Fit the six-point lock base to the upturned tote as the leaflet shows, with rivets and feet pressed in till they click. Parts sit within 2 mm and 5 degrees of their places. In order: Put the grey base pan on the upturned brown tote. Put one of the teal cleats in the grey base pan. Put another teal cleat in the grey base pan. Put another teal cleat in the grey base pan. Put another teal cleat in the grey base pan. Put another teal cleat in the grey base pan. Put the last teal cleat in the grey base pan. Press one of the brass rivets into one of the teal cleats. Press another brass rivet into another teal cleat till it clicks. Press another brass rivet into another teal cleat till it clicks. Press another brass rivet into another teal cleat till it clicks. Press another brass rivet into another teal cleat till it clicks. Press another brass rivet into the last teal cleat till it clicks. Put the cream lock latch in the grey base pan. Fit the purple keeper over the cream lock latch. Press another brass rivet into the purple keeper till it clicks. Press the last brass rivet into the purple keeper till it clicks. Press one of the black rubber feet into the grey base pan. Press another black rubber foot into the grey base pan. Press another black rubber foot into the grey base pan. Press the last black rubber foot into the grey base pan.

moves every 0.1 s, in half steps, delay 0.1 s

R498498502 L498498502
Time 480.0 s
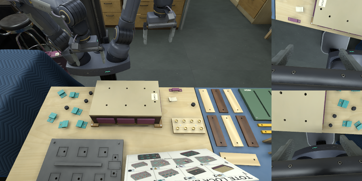C553 R443613376500600500401500487110e375549415 L522597396500600500401500487110e502547471

B501503503
B504511509
B507521518
B511532528
B514542537
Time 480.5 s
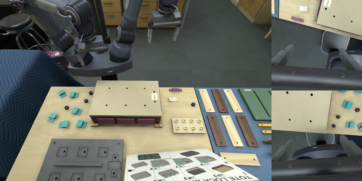C553 R454613375500600500402500482110e386549411 L533597399500600500402500482110e510547473

B517550544
B518557550
B520562555
B520565557
B521567558
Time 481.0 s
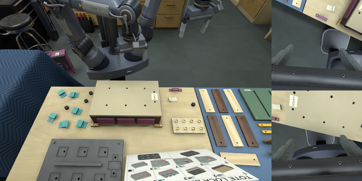C553 R502613378500600500406500465110e428549401 L576597416500600500406500465110e538547484

B520566557
B520563555
B518557550
B516550544
B514543538
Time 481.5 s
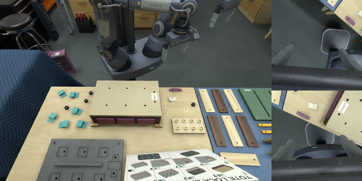C553 R551613391500600500415500448110e473548399 L616597442500600500415500448110e566547502

B511532528
B508523520
B504511510
hold
hold
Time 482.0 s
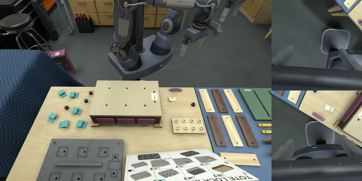C553 R566613397500600500418500443110e487548400 L627597452500600500418500442110e574547509

hold
hold
R500500502
hold
hold
R479492487500496500500
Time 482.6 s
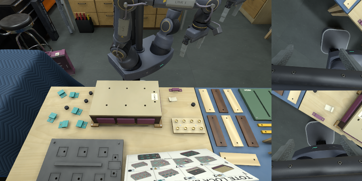C553 R566613397500600500418500443110e488549400 L627597452500600500418500442110e574547508

R459490470500492500460
R436506449500488500460
R421524435500486500460
R415534430500484500460
R415536430500484500460
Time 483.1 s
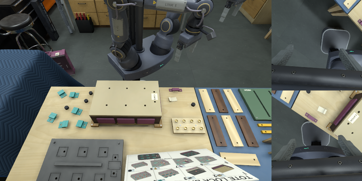C553 R555614387500600500423500436094e478548399 L627597452500600500418500442110e574547508

R415536430500484500460
R413534430500484500470
R413534430498484500500
R413536430498484500500
R413536430500484500500
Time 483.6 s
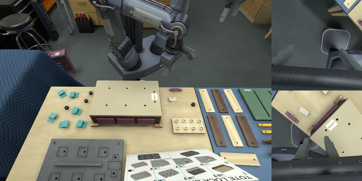C553 R531625366500600500434500425035e462548401 L627597451500600500418500442110e574547508

R415536430500484500500
R415536430498482500500
R415536430498482500500
R413534430500484500500
R415534430500484500500
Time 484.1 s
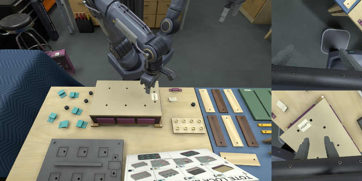C553 R509635347500600500447501415035e458549400 L627597451500600500418500442110e574547508

R413536430498484502500
R415536432498484502500
R413536430498482500500
R413536430498482500500
R417536432498484500500
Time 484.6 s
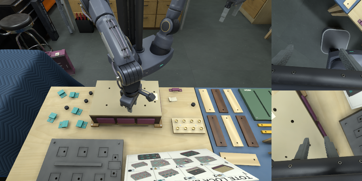C553 R487644328500600500460500408035e458552391 L627597451500600500418500442110e574547508

R417534432500484500500
R417534432500484500500
R413536430498484500500
R415538430498484500500
R415538430498482500500
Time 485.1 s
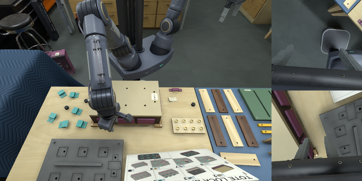C553 R465654309500600501474501404035e457562377 L627597451500600500418500442110e574547508

R417538432498482500500
R419538434498484500500
R419538432498484500500
R417538432500484500500
R421536435500486502500
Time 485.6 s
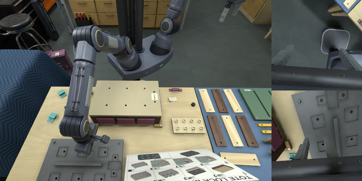C553 R444664290501600501489501401035e451581361 L627597451500600500418500442110e574547508

R427534441498486502500
R448530456498490500500
R467524473498494500500
R487512489
hold
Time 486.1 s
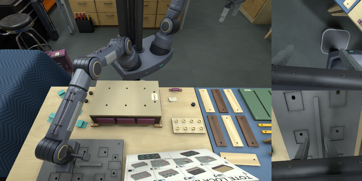C553 R430673278500600501498501400035e447600353 L627597451500600500418500442110e574547508

hold
hold
hold
hold
R500496504
R502494504
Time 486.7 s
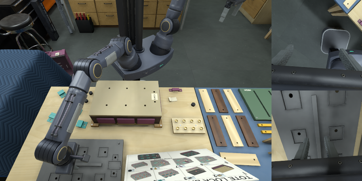C553 R430673278500600500498500400035e447600353 L627597451500600500418500442110e574547508

hold
hold
hold
R500524500
R500550500
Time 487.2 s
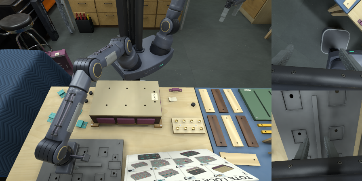C553 R430673278500600500498500400035e447599353 L627597451500600500418500442110e574547508

R500560500500498500500
R498548500
R498528500
R500512502500500500465
R502502502
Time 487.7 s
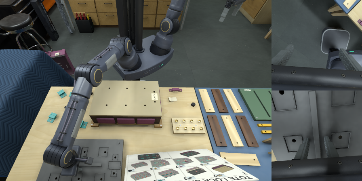C553 R430685277500600500499500400035e447606351 L627597451500600500418500442110e574547508

hold
hold
R500498502
hold
hold
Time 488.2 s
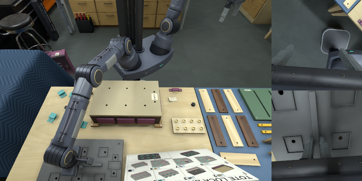C553 R430685277500600501499501400014e447606351 L627597451500600500418500442110e574547508

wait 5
R498500504
hold
hold
R498466504 L491500484500506500500
R498434508 L480504463500514500460
R495400516 L471524439500522500460
R491388530 L467548425500528500460
R488382537 L462564416500532500500
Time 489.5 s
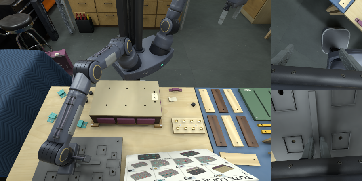C553 R429675279500600501499501400014e447599353 L624599444500600501414500450110e577547506

R488388541 L460564416498530500460
R486396545 L460562418498530500460
R480402555 L460562414498530500460
R473436575 L462562416498530500500
R468468596 L462562418498530500500
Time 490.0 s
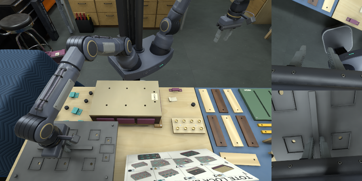C553 R424647291500600500499500400014e444575369 L613617418500600501402500478037e588549489

R471488605 L460562418498530500500
R481492605 L460560416498530500500
R512494600 L462562416498530500500
R546492594 L460564414498532500500
R575492577 L462562416498532500500
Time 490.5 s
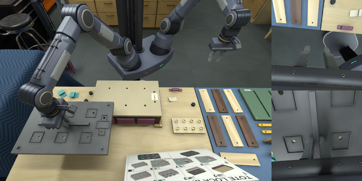C553 R421645317500600500499500400014e445557390 L602634395500600501400500506033e596555467

R587494566 L462560416498530500500
R593494562 L462560414498530500500
R595494562 L462562414500530500500
R593494562 L462562414498530500500
R595494564 L460564412498532500500
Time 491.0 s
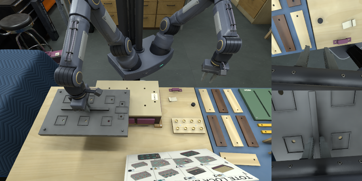C553 R443645334499600500499500400014e449549405 L593650372500600501406500533033e597567443

R595494564 L460562414498532500500
R593494562 L462560416498530500500
R595494562 L462562414498530500500
R593496560 L464562414498530498500
R589502558 L464558418498530498500
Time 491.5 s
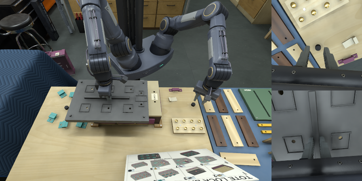C553 R467645351499600500499500400014e449547417 L582667348500600501419499558033e590587420

R578510553 L467554423498526500500
R554518536 L478546445498518500500
R531522519 L487534471498512500500
R512512509 L497518488
R504500506
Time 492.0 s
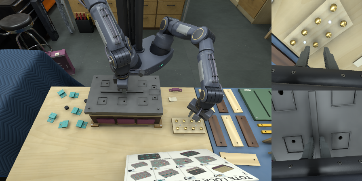C553 R482650360500600500499500400014e449547416 L576680334500600501430499572033e581603410

hold
hold
hold
hold
L500496504
L500496506
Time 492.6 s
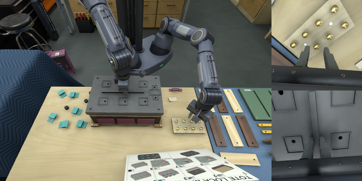C553 R482650360500600501499501400014e449547416 L576680333500600500430500572033e581603410

hold
L502498504
hold
hold
R502504502
R502510502
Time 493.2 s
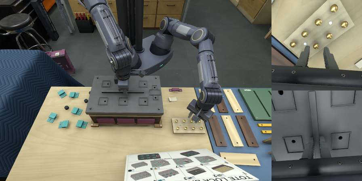C553 R482651360500600500499500400014e449547415 L576680334500600500430500572033e582603410

R502512502
R502508502
R500506504
R500508504
R500512504
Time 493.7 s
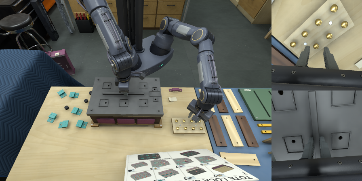C553 R482655360500600500499500400014e449547412 L576680334500600500430500572033e582603410

R500516502
R500514502
R502512504
R502504504
R500498502
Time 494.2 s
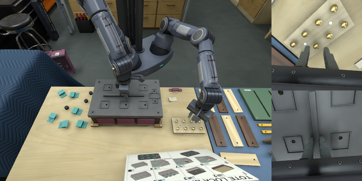C553 R482659360500600500499500400014e450548409 L576680334500600500430500572033e582603410

hold
hold
R500500504500500500516 L500498502
R500498504
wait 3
R500496502
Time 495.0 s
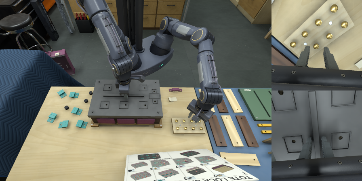C553 R482659360500600500499500400030e450548409 L576680334500600500430500572033e582603410

R500482502
R496466504500502500500
R472456511500506500500
R443460517500512500528
R415474524500518500500
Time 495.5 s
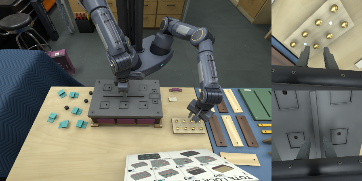C553 R480654361500600501497501400030e449547415 L576680334500600500430500572033e582603410

R399488529500520500500
R393496529500522500500
R395498529500522500500
R391500531500522502500e521494523
R393502531500520502500
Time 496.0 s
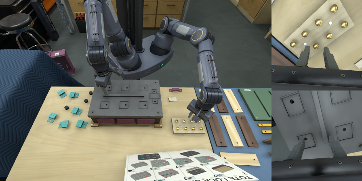C553 R452650367501600500478501403058e452545431 L576680334500600500430500572033e582603410

R391504529500522502500
R395508527500522502500
R397516529500522502500
R397526529500520502500
R401536526500520502500
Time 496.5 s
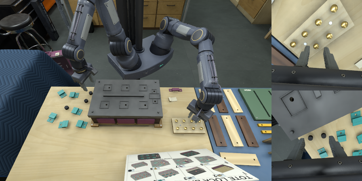C553 R424653374501600500459501409058e453545425 L576680334500600500430500572033e582603410

R405544526500520502500
R407548526500518500500
R405550526500518500500
R403552526500520502500
R405552526500520502500
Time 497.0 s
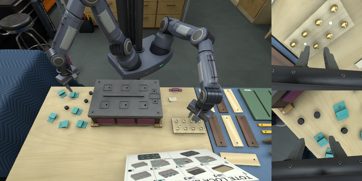C553 R399665380501600501444501417058e445552402 L576680334500600500430500572033e582603410

R407548526498520502500
R407550528498520502500
R411548526498518502500
R419544522500516500500
R443536515500512500500
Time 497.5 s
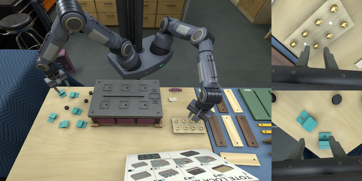C553 R375679386500600500430500428058e429567388 L576680334500600500430500572033e582603410

R468528509
R486514507
R496502504498502502500
R500498502
hold
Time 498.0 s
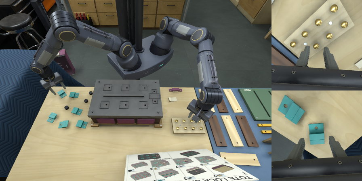C553 R368684387500600500427500432058e425571386 L576680334500600500430500572033e582603410

hold
hold
R502514502
R502528502
R502530502
R500522502
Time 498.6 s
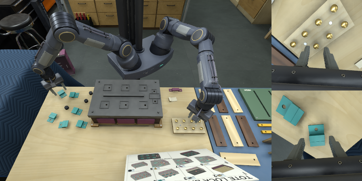C553 R368688387500600500427500432058e423574385 L576680334500600500430500572033e582603410

R500514502500500500500
R500506502500498500460
R500502502500500500460
R500502502500500500460
hold
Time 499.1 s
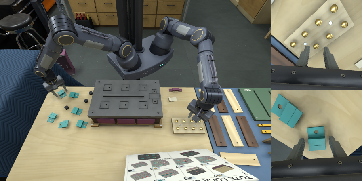C553 R368691387500600500427500432058e422575385 L576680334500600500430500572033e582603410

R500498502500500500460
R500498502500500500460
hold
hold
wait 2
R508468502500498500500
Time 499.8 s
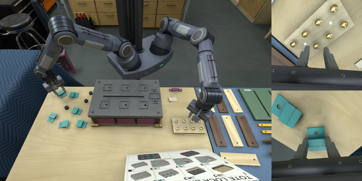C553 R368691387500600500427500431039e422576385 L576680334500600500430500572033e582603410

R520438501500494500500
R548424496500488500500
R574430493500480500500
R586438488500476500500
R592438488500474498500
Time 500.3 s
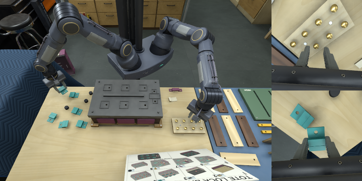C553 R379676385499600500435500424039e436560393 L576680334500600500430500572033e582603410

R594440488500474498500
R592440488500474500500
R594440488500474500500
R592440488500474498500
R594440488502474498500
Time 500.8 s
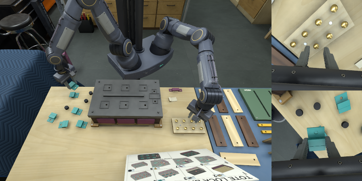C553 R403661382499600500454500411039e451546416 L576680334500600500430500572033e582603410

R594444488502474500500
R598458488500474500500
R601472485500472498500
R607484485500470498500
R607494485500470498500
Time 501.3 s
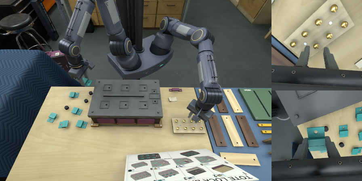C553 R429650378499600501478500403039e455544436 L576680334500600500430500572033e582603410

R604506487500472498500
R592514488500476498500
R564524491500482498500
R532528497
R512520501
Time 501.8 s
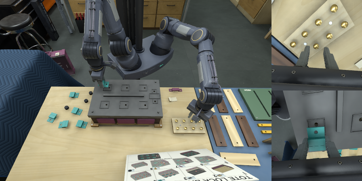C553 R450654375499600501498501400039e453545435 L576680334500600500430500572033e582603410

hold
hold
hold
R500506502500498500500
R500512502
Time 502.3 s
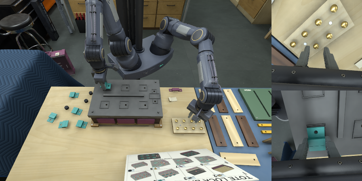C553 R451655375500600501498501400039e452545433 L576680334500600500430500572033e582603410

R500514502
R500512502
R500508504
hold
hold
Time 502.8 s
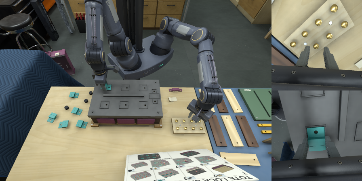C553 R451659375500600501499501400039e452545431 L576680334500600500430500572033e582603410

R500498502500500500514
R500498502500500500511
hold
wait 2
R500494502
R500480504
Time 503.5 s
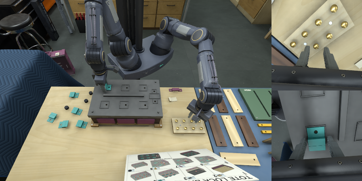C553 R451658375500600501499501400050e452545431 L576680334500600500430500572033e582603410

R498466502
R484460491500498500500
R463460476500498500508
R438474459500498500500
R424492449500496500500
